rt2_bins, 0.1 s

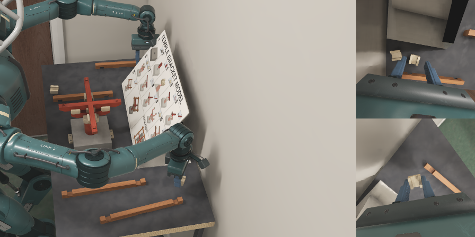R 605 -280 907, 9 -6 -99, -54 -84 0, 30. L 607 296 903, -2 -20 -98, -100 10 0, 47. Base. Camera 233 -1152 2200, 24 64 -73, 96 -24 11

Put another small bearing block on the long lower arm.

0 126 129 134 128 128 128 200 128 128 128 128 128 128 145 128 128 128
